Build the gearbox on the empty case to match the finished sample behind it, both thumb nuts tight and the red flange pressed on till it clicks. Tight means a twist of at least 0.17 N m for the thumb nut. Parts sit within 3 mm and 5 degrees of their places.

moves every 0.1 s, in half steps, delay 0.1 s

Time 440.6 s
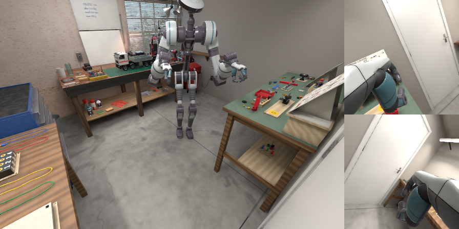C534 R498601503503588453505453412006t524540633i526577635m508554593e451640627 L632601511503588453461544581006t524461633i527423635m509446593e636644639

B496536520
B496538520
B495539520
B495539521
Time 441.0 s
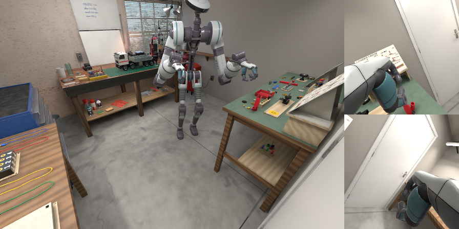C534 R522601503505588454510453412006t524540633i526577635m508554593e468640625 L656601519506588453456544578006t524461633i527423635m509446593e652644647

B495540521
B496541522
B495541522
B495542523
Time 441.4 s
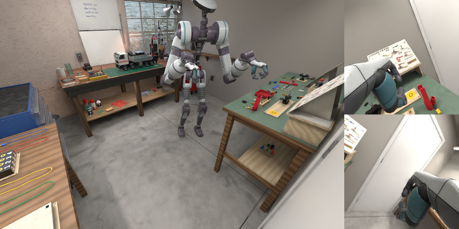C534 R549601505508588454515453413006t524540633i526577635m508554593e487640623 L681601529509588454451544575006t524461633i527423635m509446593e669644656

B495542523
B495543523
B495543523
B495544523
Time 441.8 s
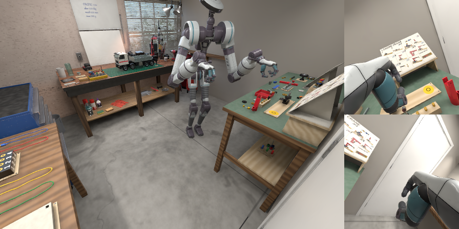C534 R577601509511588455521453414006t524540633i526577635m508554593e507640623 L707601541512588455447544572006t524461633i527423635m509446593e687644668

B495544523
B495544523
B495543523
B495543523
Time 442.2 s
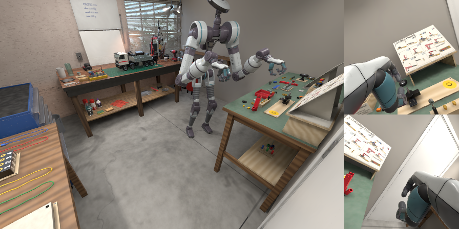C534 R605601514514588455527453416006t524540633i526577635m508554593e528640623 L733601555515588455442544568006t524461633i527423635m509446593e705644680

B495543523
B495543523
B495542523
B495542522
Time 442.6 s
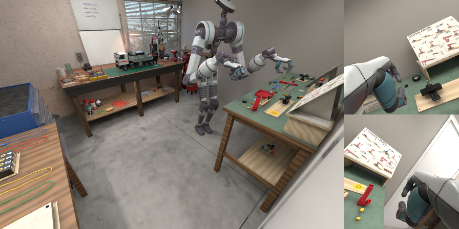C534 R633601522517588456532453418006t524540633i526577635m508554593e549640626 L758601571517588456438544564006t524461633i527423635m509446593e721644694

B495541522
B495541521
B496540521
B496539521
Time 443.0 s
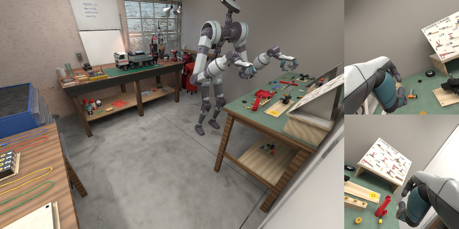C534 R658601531520588458537453420006t524540633i526577635m508554593e568640629 L780601588520588458434544560006t524461633i527423635m509446593e736644708

B496538521
B496537520
B496537519
B496535519
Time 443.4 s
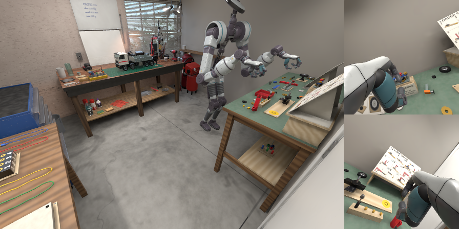C534 R682601540522588459542453422006t524540633i526577635m508554593e586640633 L800601604523588459430544556006t524461633i527423635m509446593e749644722

B496534518
B496533517
B496532516
B497530516
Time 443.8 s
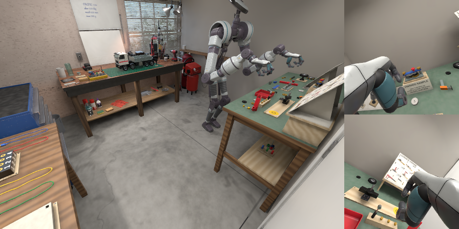C534 R702601550524588460546453424006t524540633i526577635m508554593e602640638 L817601620525588460428544553006t524461633i527423635m509446593e760644735

B497528516
B497527515
B497525513
B497524512
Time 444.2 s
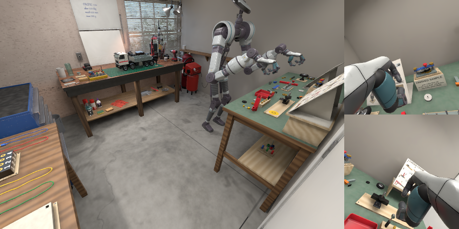C534 R719601558526588461549453426006t524540633i526577635m508554593e615640642 L830601633526588461425544550006t524461633i527423635m509446593e769644746

B498522512
B498521511
B498519510
B498517509
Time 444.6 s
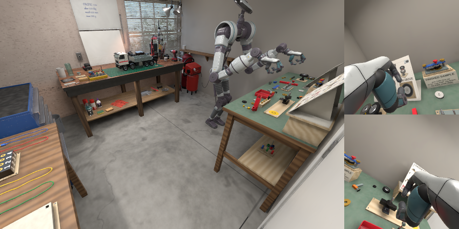C534 R731601566527588462551453428006t524540633i526577635m508554593e625640646 L840601644528588462424544547006t524461633i527423635m509446593e776644755

B499515508
B499513507
B499511506
B499509505
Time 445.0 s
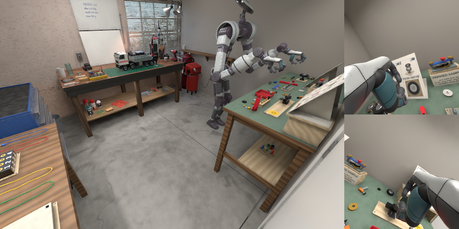C534 R739601571528588462553453429006t524540633i526577635m508554593e632640649 L847601652528588463423544545006t524461633i527423635m509446593e780644762

B499508504
B499506503
B499504502
hold
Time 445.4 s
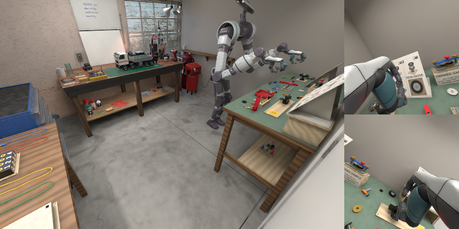C534 R743601574528588463554453430006t524540633i526577635m508554593e636640651 L850601656529588463422544545006t524461633i527423635m509446593e782644765

hold
hold
Lt500500501i500499502
Lt500506508i499491510m499499509
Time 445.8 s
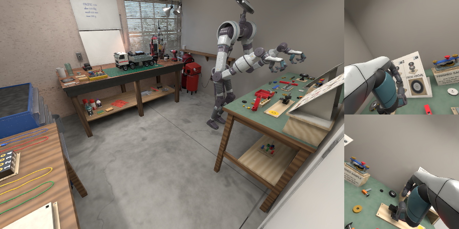C534 R743601574528588463554453430006t524540633i526577635m508554593e636640651 L850601656529588463422544545006t524461633i527422635m509446593e782644766

Lt500520518i499473519m498490533
Lt500539519i501462517m497458555
Lt501541510i504462506m498429547
Lt498531501i504479499m499437524
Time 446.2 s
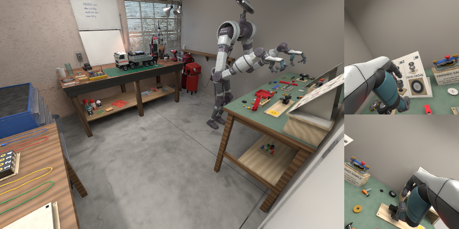C534 R743601574528588463554453430006t524540633i526577635m508554593e636640651 L850601656529588463422544545067t524491654i526387656m506421642e782644766

Lt497515498i503489498m500470504
Lt497506499m500489500
Lm500495500
Lt500501500
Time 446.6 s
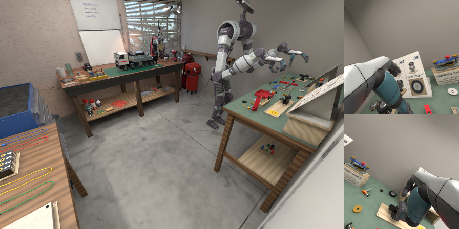C534 R743601574528588463554453430006t524540633i526577635m508554593e636640651 L850601656529588463422544545119t521513652i530371654m505372655e782644766

hold
hold
Rt500499500i500501501
Rt500493507i499509510m500501506
Rt500479517i498527519m498512535
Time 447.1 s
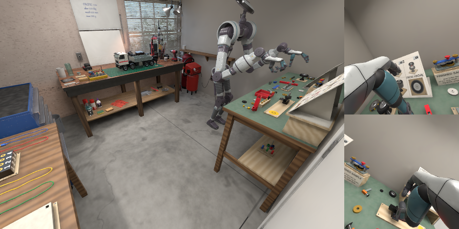C534 R743601574528588463554453430006t524540633i526578635m508554593e636640651 L850601656529588463422544545119t522514652i530370653m505370655e782644766

Rt500461519i501539517m497544556
Rt499459511i504539506m498571549
Rt499470502i505521500m499562524
Rt498485498i503510498m501530503
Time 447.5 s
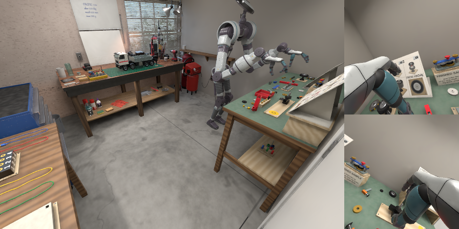C534 R743601574528588463554453430086t524502654i527619655m505596650e636640651 L850601656529588463422544545119t522514652i530370653m505370655e782644766

Rt498494498m500511499
hold
Rt499503501i500499500m500496501 L500504498502506500500t500496501i500506501m500503500
Rt500508501i500497499m500490500 L500512496506520498500t500492501i500509501m500506500
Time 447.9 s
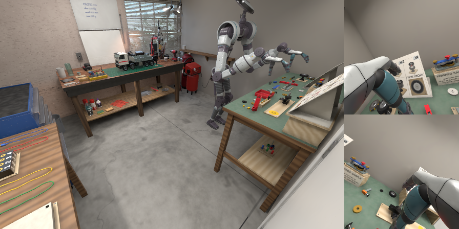C534 R743601574528588463554453430119t522487652i529625655m506629654e636640651 L850601656529588463422544545119t522514652i530370653m505370655e782644766

Rt500511501i501494499m500488500 L502520494510532499500t500489501i500511501m500509500
Rt500511500i501493499m500489500 L502524492512538499500t500488501i500510500m500510500
Rt499510500i500492499m500489500 L501524490512540499500i500510500m500511500
Rt499510500i500491500m500489500 L501524490512540499500i500510500m500511500
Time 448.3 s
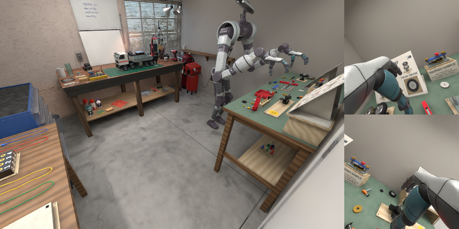C534 R743601574528588463554453430099t522498653i530617655m506617654e636640651 L850605654523590464433542561101t522502655i530383655m505379655e789641773

Rt500511500i500490500m500489500 L501524490512540499500t500498498i500511500m500511500
Rt500511500i500490500m500490500 L501524490512540499500t500495499i500511500m500511500
Rt500511500i500490500m500490500 L501524490512540501500t500492500i500511500m500511500
Rt500510500i500490500m500489500 L499524490510540501500t499490500i500510500m500511500
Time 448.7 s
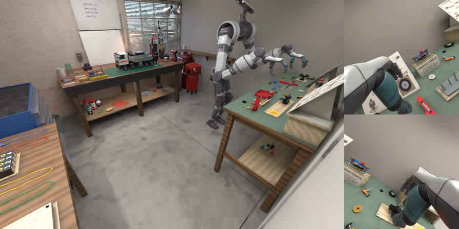C534 R743601574528588463554453430069t521513653i530604654m506601654e636640651 L849610652515594468456535583077t522494653i530399655m505395655e803631782

Rt500510500i500489500m500490500 L501524490510540499500t499489500i500506500m500510500
Rt500509500i500494500m500495500 L499526488512540499500t500490500i500505500
Rt500502500i500495500m500497500 L501524488512540499500t500490500i500505500m500505500
Rt500502500i500496500 L501524488512538501500t500495500i500501500m500501500e539468488
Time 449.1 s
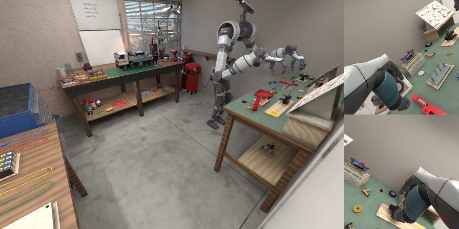C534 R743601574528588463554453430048t521523653i530593655m506591654e636640651 L849615650509596473478529593056t521483653i530407655m505406655e811626784

Ri500498500 L501524488512538501500t500495499i500506499m500504499e535472482
Rt501511498i500494499m500496499 L497524488512540499500t500501500i500501500m500501500e536472476
Rt500501500i500499500m499500500 L499524488512540499500t500498500m500502500e534472472
Rt500499500m500501500 L499524488514540499500t500496500i500502500
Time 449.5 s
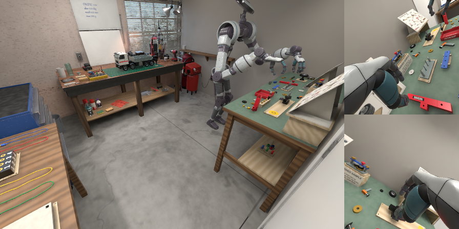C534 R743601574528588463554453430041t521527653i530589654m506589654e636640651 L848620648503598480505520598045t521477653i530412654m505410654e819619781

L499524488514538499500t501482497i500510498m500506499
Ri500501500 L499526488512538499500t500499500i500499500m500501500
L499526488512538499500t500502500
L499524488512538499500t499506501
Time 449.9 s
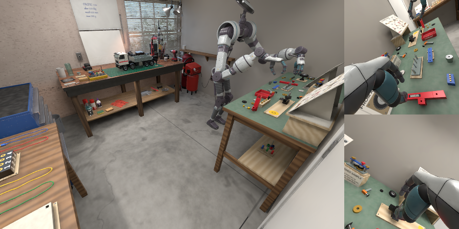C534 R743601574528588463554453430042t521526653i530589654m506589654e636640651 L848626646500599489535510593035t522469652i530415654m505413654e826613772

L499524490514538499500
L497526490512536499500
L498532492510530499500
L498546494506518498500
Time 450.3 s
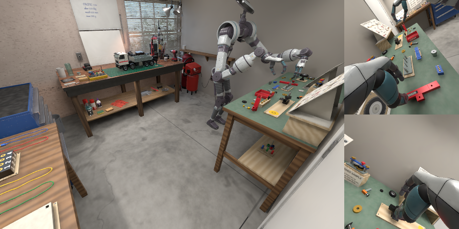C534 R743601574528588463554453430042t521526653i530589654m506589654e636640651 L848630644500600497556502583041t521473653i530411655m505411654e829610765

L498554496
L498556498
L500546500500498500500
L500526502
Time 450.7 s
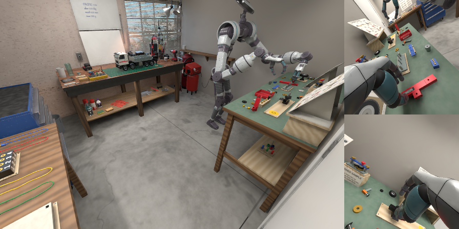C534 R743601574528588463554453430042t521526653i530589654m506589654e636640651 L847642643500600500563500578041t521473653i530411655m505411654e827612762

hold
hold
hold
L500514500
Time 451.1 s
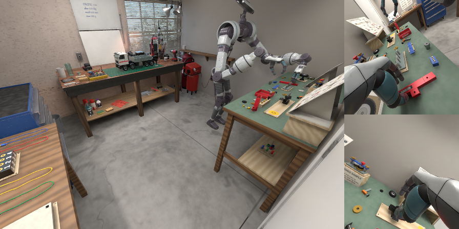C534 R743601574528588463554453430042t521526653i530589654m506589654e636640651 L847644644500600500562500578041t521473653i530411655m505411654e826612762

L500526502500502500500
L498534502
L500528500
L500518500
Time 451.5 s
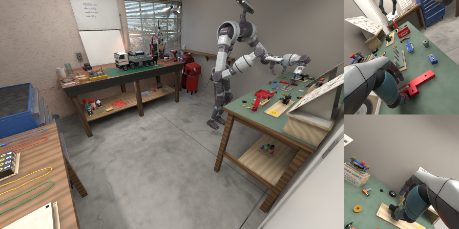C534 R743601574528588463554453430042t521526653i530589654m506589654e636640651 L847648644500600500563500578041t521473653i530411655m505411654e825613763

hold
hold
hold
L500502500
L500506500
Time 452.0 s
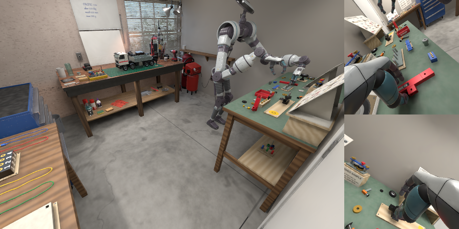C534 R743601574528588463554453430042t521526653i530589654m506589654e636640651 L847650644500600500563500578041t521473653i530411655m505411654e825614763

L500510500
L500512500
L500510500
L500508500
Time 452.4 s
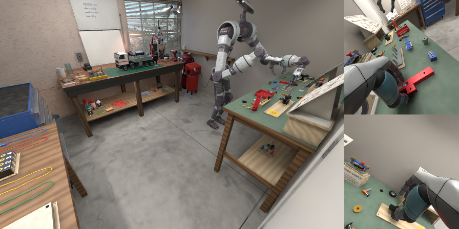C534 R743601574528588463554453430042t521526653i530589654m506589654e636640651 L848653644500600500563500578041t521473653i530411655m505411654e824614763

L500506500
hold
L500500500
hold
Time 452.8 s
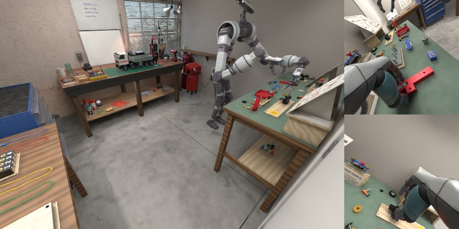C534 R743601574528588463554453430042t521526653i530589654m506589654e636640651 L847653644500600500563500578041t521473653i530411654m505411654e824614763

hold
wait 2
Li500499500
L500500502t500497500i500503500m500503500
L502498502t500493500i500507500m500507500
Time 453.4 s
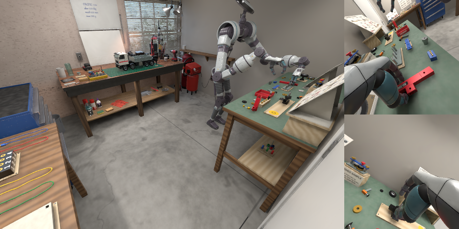C534 R743601574528588463554453430042t521526653i530589654m506589654e636640651 L847653644500600500563500578041t521473653i530411655m505411654e824614763

Lt500490500i500510500m500510500
Lt500490500i500511500m500511500
Lt500490500i500510500m500507500
Lt500496500i500505500m500505500
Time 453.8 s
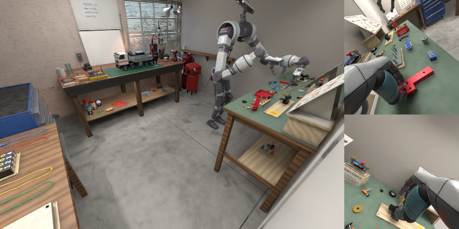C534 R743601574528588463554453430042t521526653i530589654m506589654e636640651 L848652644500600500563500578020t521463653i530422655m505422655e825614763

Lt501496499i500504499m500502499
Lt502482494i500512495m501506497
Lt504470488i499520492m501510495
R507504510504498494500 L500490500t504467486i499522491m501511495
R520512527511496481500 L500472500t504466487i499523491m500513495
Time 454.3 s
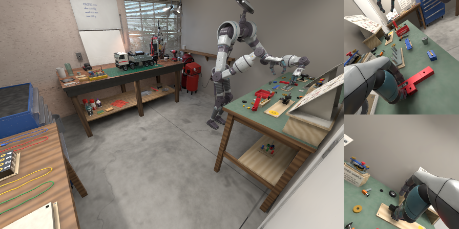C534 R743601574528588463554453430042t521526653i530589654m506589654e636640651 L848652644500600500563500578016t521461653i530424654m506424654e824614763

R529518542518494471500 L500456500t504467487i500524491
R535522548522492467500 L498450502
R537522548522492467500 L496450500500498500500
R537524546522492465500 L492450496500494500500
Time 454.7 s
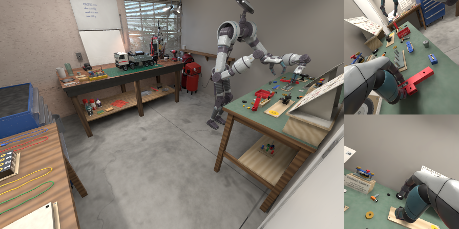C534 R749604581544586474549453427042t521526653i530589654m506589654e638644661 L847645644500600500563500578015t521461653i530425655m505425654e826612763

R535526546520492465500 L485444491500488500500
R535526548520492465500 L473434488500482500500
R537526548522494465500e492514562 L463432488500478502500
R537526548522492467500e473506542 L459440487496474502500
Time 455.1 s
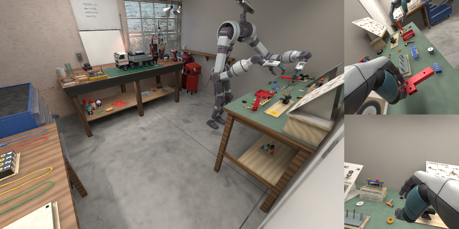C534 R759609593567574491541453421042t521526653i530589654m506589654e639650678 L843632642501600500555500584015t521461653i530425655m505425654e828611763

R537526548522492467500e471504540 L459454487492470500500t503468487i499522491m501511495
R537526548522492465500e466500534 L463466488488466497500
R537528550522492465500e466500530 L465474490484466495500
R537528550522492465500e474502532 L464480492484466495500
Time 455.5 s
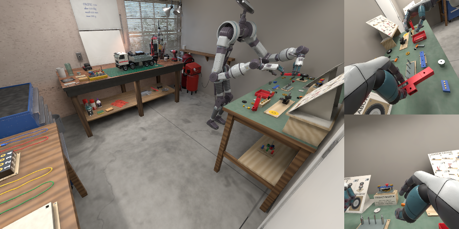C534 R767613603583556505534457416042t521526653i530589654m506589654e633650685 L835623640502600494535505594015t521461653i530425655m505425654e824614767

R539528548522492465500 L461482490484464495500
R541528549520492465500 L463482490482464495500
R539526546520492467500 L461482488482464495500
R533526542520494471500 L459484487482466495500
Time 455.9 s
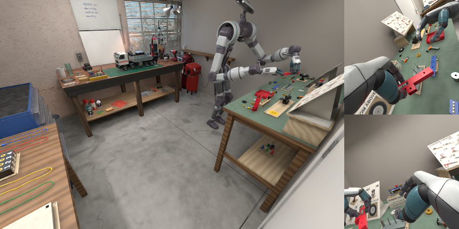C534 R775617613592536516530462413042t521526653i530589654m506589654e631650690 L829620637508599485514514598015t521461653i530425655m505425654e819620771

R522518529513496479500 L459482487484466493500e442548492
R511510515507498490500 L459484487484464493500e437550486
L459484487484464493500e433550480
L459486487484466495500
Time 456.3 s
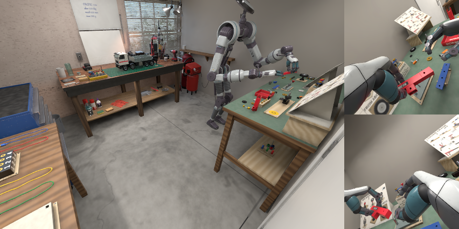C534 R780620619596520521527466410042t521526653i530589654m506589654e629650691 L822616635516596477490525596015t521461653i530425655m505425654e808629770

L469488490488472495500
L484492495
hold
hold
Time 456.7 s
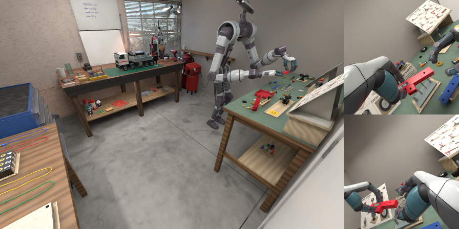C534 R780620619595520522528466410042t521526653i530589654m506589654e629650691 L816613632524593472473534590015t521461653i530425655m505425654e798636765

L500502500500500500500
hold
hold
hold
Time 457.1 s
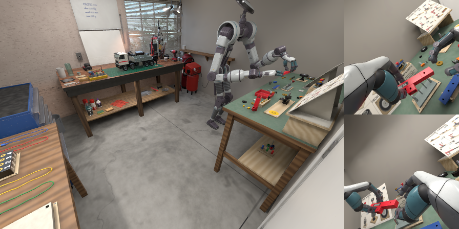C534 R780620619595521522528466410042t521526653i530589654m506589654e629650691 L816614633524593472473534590015t521461653i530425655m505425654e798636766

hold
R500500500
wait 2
R512498503502498498500
R526498506502496496500
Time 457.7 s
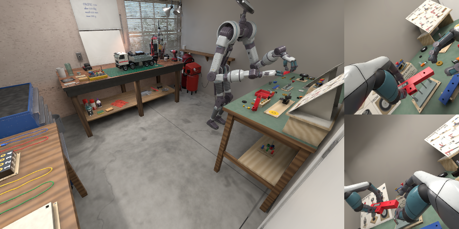C534 R780620619595520522528466410042t521526653i530589654m506589654e629650691 L816614632524593473473534590015t521461653i530425655m505425654e798636766

R532496508
R529496510502498498500
R527494512
R523496511
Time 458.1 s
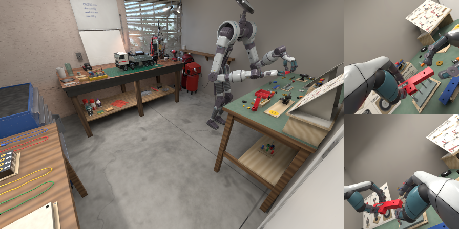C534 R786619621595518524529467410042t521526653i530589654m506589654e633651689 L816614632524593473473534590015t521461653i530425655m505425654e798636765

R514498507
hold
hold
hold
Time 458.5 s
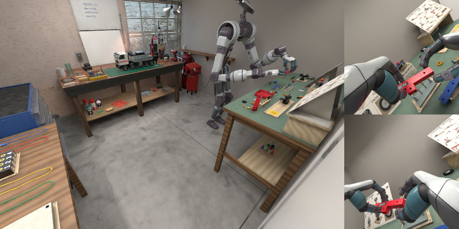C534 R789619622595518524529467410042t521526653i530589654m506589654e637651691 L816614633524593473473534590015t521461653i530425655m505425654e798636766

R502500500t500503500i500497500m500497500
R502500502500502502500t500506500i500494500m500493500
Rt500509500i500491500m500491500
Rt500511500i500490500m500490500
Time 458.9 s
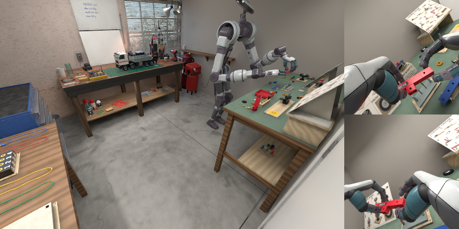C534 R789619622595518524529467410037t521529653i530586654m506586654e638651692 L816614632524593473473534590015t521461653i530425655m505425654e798636766

Rt500510500i500489500m500489500
Rt500508500i500495500m500495500
Rt500499500i500499500m500499500
Rt501512496i500493497m500496497
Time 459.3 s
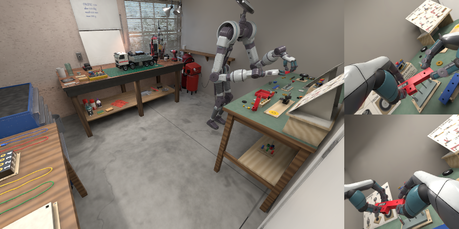C534 R789619622595519523528467410018t521538654i530575655m506577655e639652693 L816614632524593473473534590016t521461653i530425655m505424654e798636766

Rt503525491i499484494m500491496 Lt503467487i500523490m501512495
Rt504534486i499479491m501488494
Rt503525491i499486495m501490496
Rt502507499i500498500m500497499
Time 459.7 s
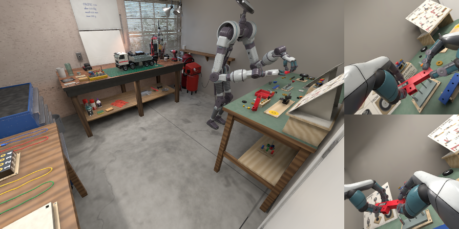C534 R789619622595519523528467410012t520541652i529571653m506577655e639652693 L816614633524593473473533590015t521460653i531425655m506424654e798636765

Rt501498501i501504501m499500500
Rt501498501m500501500 L500498500498502500500
Rt501498500i500505501
Rt501499499i500504500m500501499 L500500502
